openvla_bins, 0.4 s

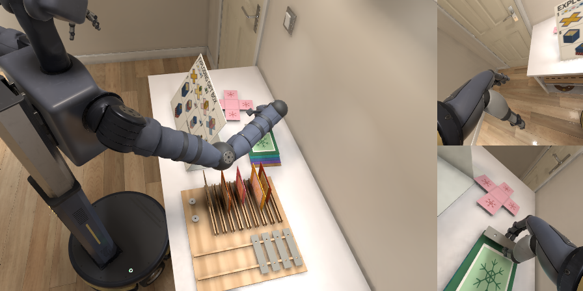R 183 -95 1307, -6 62 78, -13 -78 61, 22, tips 15 28 124, 23 64 126, 6 65 126, -10 43 56, -22 42 51. L -541 -460 1176, -6 63 78, -66 56 -50, 96, tips 15 12 123, 21 -106 124, 4 -106 125, -13 -107 122, -28 -104 102. Base. Camera 1002, 6 -63 -78

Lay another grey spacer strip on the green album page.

128 130 130 128 128 128 20 128 128 128 128 128 128 128 128 128 128 128 128 128 128 128 128 128 128 128 128 128 255 128 128 128 128 128 128 128 128 128 128 128 128 128 128 128 128 128 128
